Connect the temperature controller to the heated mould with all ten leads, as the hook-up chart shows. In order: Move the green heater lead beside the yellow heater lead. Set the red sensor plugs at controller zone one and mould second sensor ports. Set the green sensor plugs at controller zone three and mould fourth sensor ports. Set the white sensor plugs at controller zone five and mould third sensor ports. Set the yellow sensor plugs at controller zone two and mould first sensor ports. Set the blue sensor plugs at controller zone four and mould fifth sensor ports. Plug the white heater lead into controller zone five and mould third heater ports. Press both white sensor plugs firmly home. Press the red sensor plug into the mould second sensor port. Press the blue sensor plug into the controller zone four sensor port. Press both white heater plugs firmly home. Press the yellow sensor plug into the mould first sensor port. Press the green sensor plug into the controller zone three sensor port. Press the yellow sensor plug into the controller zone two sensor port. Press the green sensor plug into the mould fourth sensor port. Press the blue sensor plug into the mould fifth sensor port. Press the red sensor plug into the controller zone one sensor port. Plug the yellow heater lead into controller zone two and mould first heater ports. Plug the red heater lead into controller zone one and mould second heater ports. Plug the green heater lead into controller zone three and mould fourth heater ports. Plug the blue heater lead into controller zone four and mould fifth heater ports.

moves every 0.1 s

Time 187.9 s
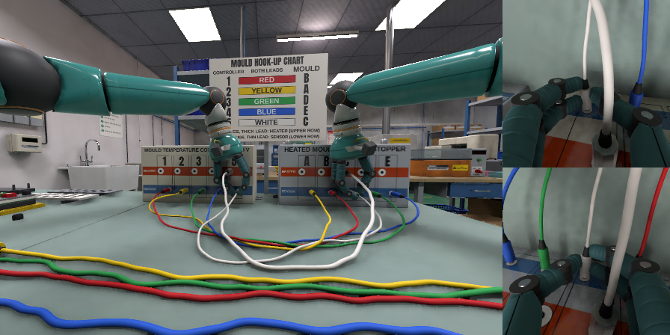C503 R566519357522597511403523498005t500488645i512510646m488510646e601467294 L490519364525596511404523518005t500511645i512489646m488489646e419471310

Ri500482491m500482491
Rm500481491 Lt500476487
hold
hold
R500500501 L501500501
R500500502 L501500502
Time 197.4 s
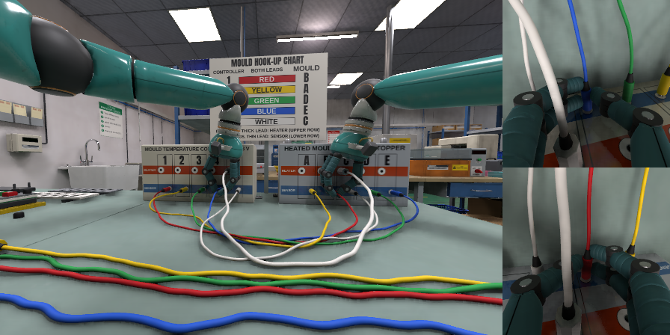C503 R554519359477596515403477498004t500489645i512510646m488511647e609472289 L478518365481597515404478519004t500512645i512491646m488490647e429464313

R500500507 L500500506
R500500508 L501500507
R501500509 L501501508
L500501508
hold
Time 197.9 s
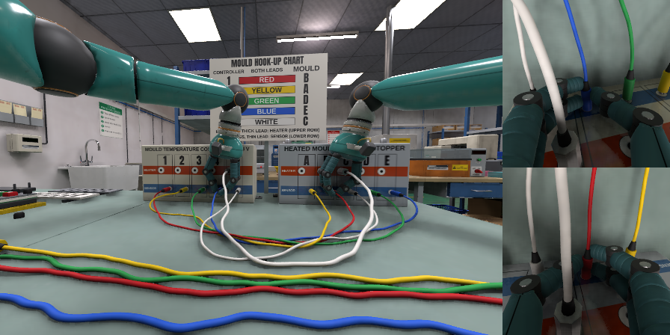C503 R555519360477596514403477498004t500489645i512510646m488511647e608473290 L478519366481597515404478519004t500512645i512490646m488490647e430464313

R500499506 L500500506
hold
hold
R500500504 L500500503
R500500501t500523487 L500500501m500519491
Rt500516492i500487494m500486494 L500500501t500483492i500513494m500513494
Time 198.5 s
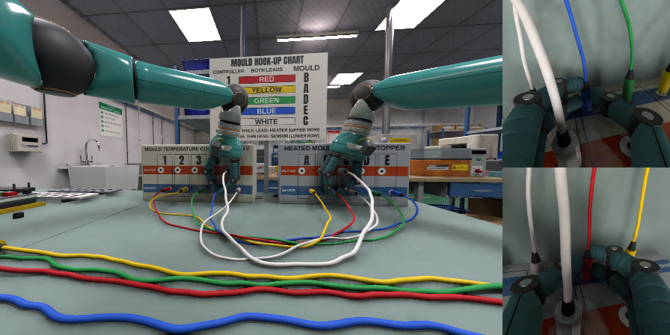C503 R554519359477596515403477498004t500489645i512510646m488511647e609472289 L478518366481597515404478519004t500512645i512490646m488490647e429464313

Rt500503498i500498498m500498498 Lt500496498i500501498m500502498
Rt500493501i500506500m500506500 Lt500506501i500493500m500494500
Rt500492501i500507500m500507500 Lt500507501i500492500m500493500
Rt500492500i500507500m500507500 Lt500507501i500493501m500493500
Rt500496500i500504500m500503500 Lt500504500i500496500m500496500
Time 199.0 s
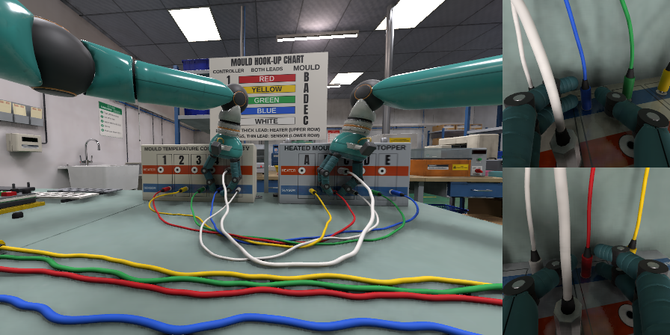C503 R554519360477596515403477498018t500482646i512516646m488517647e609472289 L478518366481597515404478519017t500518646i512483646m488483647e429464313

Rt500499500i500501500 Lt500501500i500499500m500499500
Rt500501500
Rm500499500
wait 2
R500497500m500501500 L500496500
R500493500t500498500i500502500m500502500 L500492500t500502500i500499500m500498500
R501490500500500499500 L501490500499500499500
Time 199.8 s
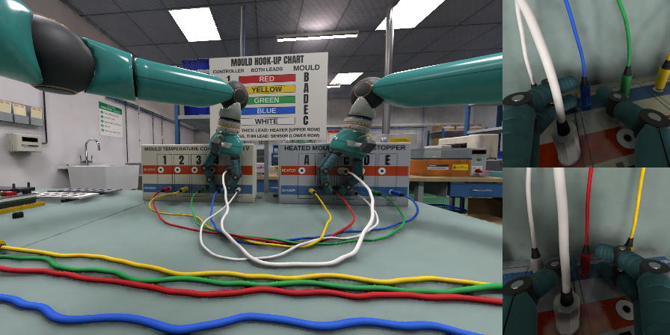C503 R554517360477596515403477498021t500480645i512518646m488519646e608472289 L478516366481597515404478519021t500520646i512482646m488482647e430463313

R502489499500500497500t500497500i500503500m500503500 L503490499499501498500t500503500i500497500m500497500
R506488499499499494500m500502500 L506489499499501496500
R509487499498498492500t500498500i500502500m500502500 L509487499498501493500t500502500m500498500
R511487500498498491500 L511487499497502492500
R510487500498498490500 L510487498497502492500i500499500
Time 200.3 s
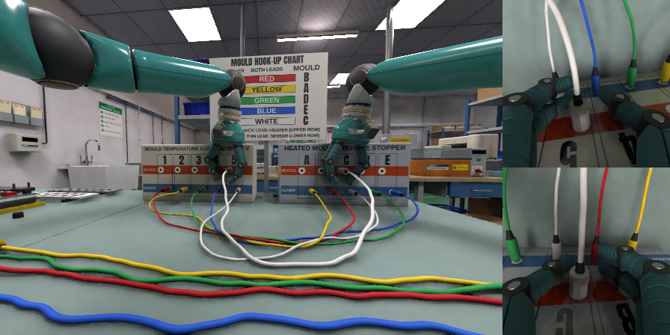C503 R559510359489599512401490496027t500477645i512521646m488521647e606467291 L483510366492599512403489522026t500523646i512479646m488479647e430461312

R507487499498499491500 L507488498498501493500e497494499
R502488499498499492500t500501500m500499500e492487503 L503488499499501494500t500499500
R500490499499499494500m500499500 L500489500499501496500
R500491500499499496500 L500491501499501497500
R501497500 L500496500499500498500i500501500
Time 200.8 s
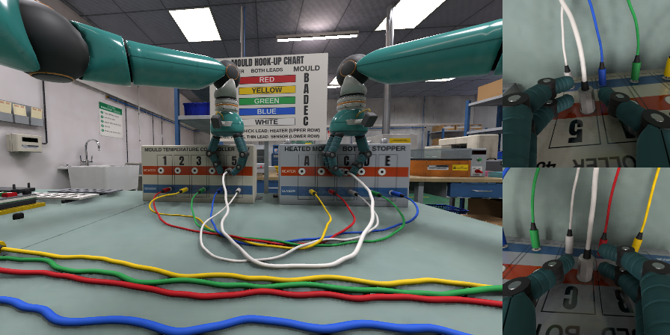C503 R561505359501600510400501494026t500478645i512521646m488520646e602462293 L484505365500600510403498524026t500522646i512478647m488479647e428459312

R500498500500500499500
Rm500501500
hold
hold
R499500501 L500501501
Rt500504500i500497500m500496500 L500502502t500495500i500504500m500504500
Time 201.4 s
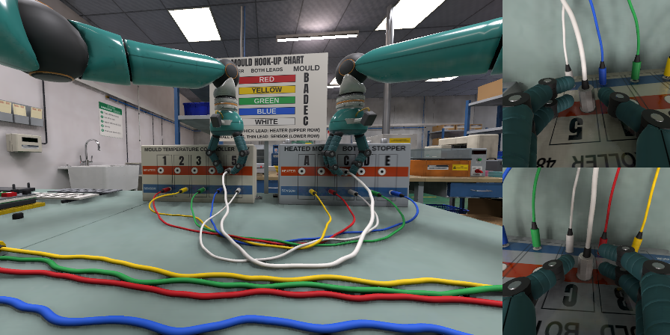C503 R560505359501600510400502494026t500478645i512521646m488521647e602462293 L484505365501600510403499523025t500522646i512479646m488479647e428458312

R499500500i500496500m500495500 Li500505500m500505500
Rt500505500i500496500 Lt500495500m500505500
Rt500505500i500496500m500495500 Lt500495500i500505500m500505500
Rt500499500i500496500m500495500 Lt500495500i500505500m500505500
Rt500499500i500496500m500495500 Lt500500499i500505500m500505500
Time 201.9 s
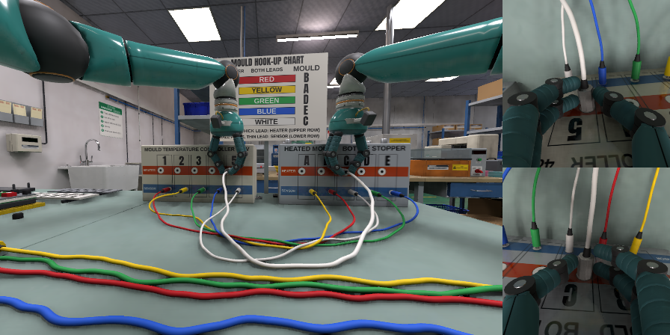C503 R560505359501600510400502494016t500481646i512515646m488514647e602462293 L484505366501600510403498523013t500516646i512486647m488485647e428459312

Ri500496500m500495500 Lt500500499i500502500m500501500
Ri500496500m500499500 Lt500488495i500507497m500508497
Ri500496501 Lt500477490i500514494m500515493
Ri500496501 Lt500471485i500520490m500521490
Ri500495500
Rt500506498i500496498m500495498
Rt500515494i500490494m500488495
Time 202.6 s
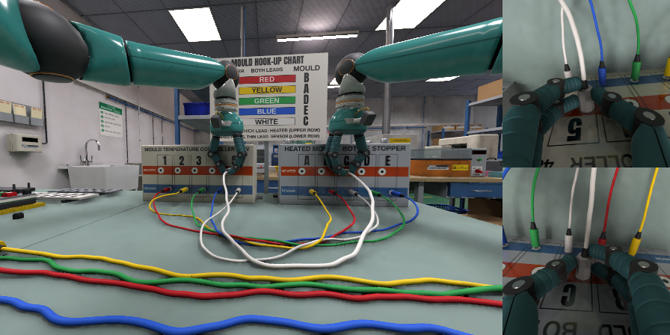C503 R560505359501600510400502494011t500483645i512510647m488512646e602462293 L484505366501600510403498523009t500513645i512488646m488486647e428459312

Rt500523489i500484491m500483492
Rt500524489i500482491m500481492
Rt500519492i500486494m500485494
R500500501t500518492 L501500501
R500500502 L502500502
R500500503 L502500503
R500500504500499500500t500521490i500484492m500483492 L501501504
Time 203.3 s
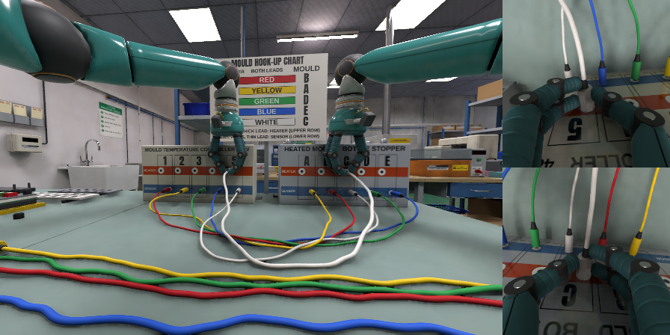C503 R560505359501600510400502494010t500484645i512510646m488511646e601462294 L484505366501600509403498523009t500513645i512488646m488487646e429459312

R500500505t500523488i500482491m500481491 L502501506
R500500506t500526487i500480490m500479490 L502501507
R500500507 L502501507
R500500507t500525487 L502502508
R500500508
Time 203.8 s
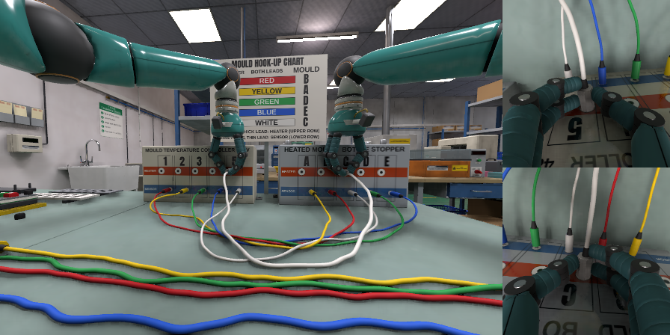C503 R560505360501600509400502493009t500484645i512510646m488511646e600462295 L484505367500600509403498523009t500513645i512488646m488487646e430459313

hold
hold
R500500504 L502502505
R500500501 L502502502t500474486i500519491
Rt500518492i500487494m500486494 L502502501t500482491i500513494m500514494
Rt500505498i500501498m500499498 L502501502t500496497i500501498m500502498
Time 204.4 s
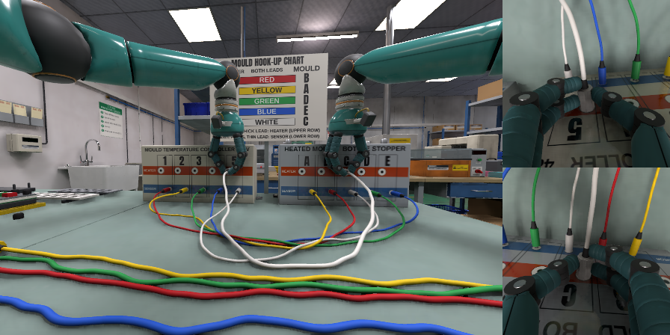C503 R560505359501600510400502493010t500484645i512510646m488511646e601462293 L484505366500600509403498523009t500514645i512488646m488487646e429459312

Rt500495500i500510500m500509500 Lt500507500i500492500m500493500
R500500502t500493501i500511500m500510500 Lt500508501i500491501m500492501
Rt500493501i500511501m500509501 Lt500508501i500490502m500492501
Rt500496501i500505501m500504501 Li500495501m500496501
Rt500499500i500501500 Lt500502500i500499500m500499500
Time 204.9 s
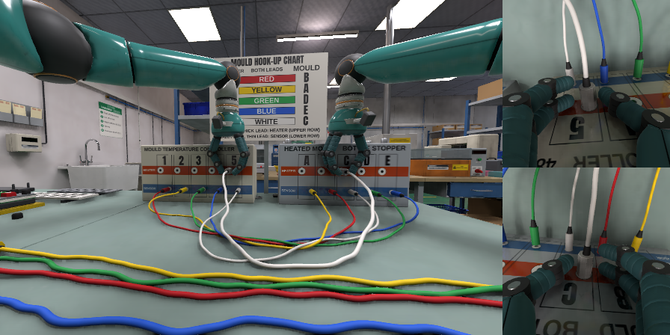C503 R560505359501600510400502493027t500478645i512521646m488521646e601462293 L485505366501600510403498523026t500522646i512479647m488479647e429459312

Ri500499500 Lt500499500
Rt500501500m500499500
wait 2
R500495500 L499495499
R500490499 L499489498
R497488498 L497486498
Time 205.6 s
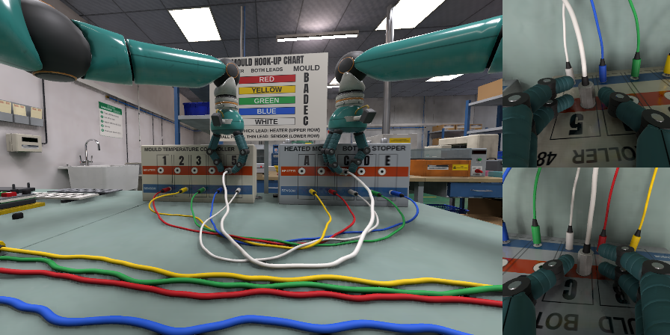C503 R560503359501600510400502493026t500478645i512521647m488521647e601461293 L484504366501600510403499523026t500522646i512478647m488479647e429458312

R492489497500501500500t500501500m500499500 L492488499t500499500m500501500
R481493498501502500500t500504499i500497499m500497499 L481492500501499500500i500502500
R471497499502502500500t500503500i500497500m500497500 L471496501502498499500t500497500i500504500m500504500
R466500500502502500500t500505499i500496499m500496499 L465501501502497499500t500494499i500504499m500505499
R468504501501502500500t500512496i500491497m500491497 L467506500t500498500i500503500m500503500
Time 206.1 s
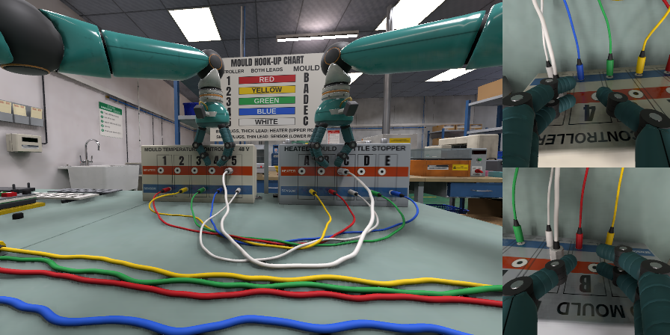C503 R549500358501599512400502496020t500481645i512518646m488518646e595460296 L473499366501599512402499521020t500519645i512481647m488482647e419457309

R477517500501502500500t500503500i500498500m500498500 L476517500500499500500t500494498i500505499m500505498
R486529500t500497501i500501501m500502501e497511503 L486527500500499500500t500501500i500500501m500499500
R492534500m500504502e500513502 L493532499i500499500m500499500e488512496
R494531501 L495531498t500503501
R496523501 L497523500
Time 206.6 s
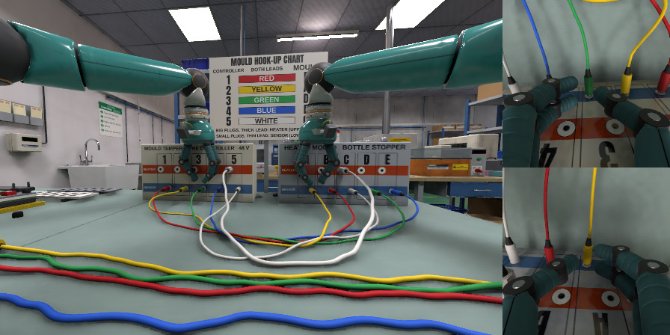C503 R541512359502599513400502498018t500482645i512517646m488517647e592465299 L465512366501599513402499519018t500518645i512483646m488483646e410462307

R499518501 L499520501500500500500
R501511502 L501512502
R502508502 L501509502
R501504501
hold
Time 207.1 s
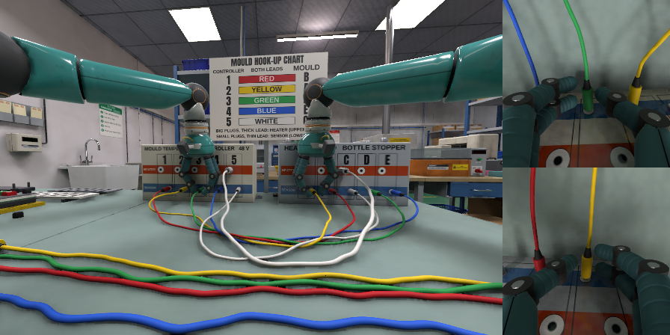C503 R541519360501599513400502498018t500482645i512517646m488517647e592468299 L465519366501599513402499519019t500518645i512482646m488483646e410466307

hold
R499499499 L499499499
R499499498500501501500t500503500i500497500m500496500 L499498498501500500500t500496500i500504500m500503500
Rt500504500i500496500m500495500 L499499499t500495500m500504500
Ri500496500m500495500 Li500504500m500504500
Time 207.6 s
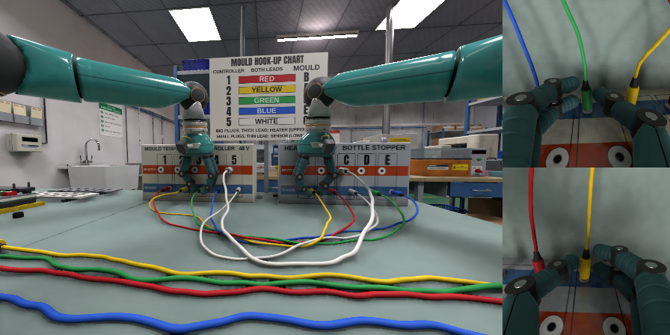C503 R541518359501599513400501499013t500485645i512514646m488514647e592468299 L464518366501599514402499519012t500515645i512485646m488485646e410466307

Rt500504501i500496501m500495500 Lt500495500i500504500m500504500
Rt500504500i500496500m500495500 L500500500t500495500i500504500m500504500
Rt500499500i500495500m500494500 Lt500501500i500504500m500504500
Ri500494500m500499500 Lt500499500i500501500m500501500
Rt500507497i500496498m500495497 Lt500489495i500507497m500507497
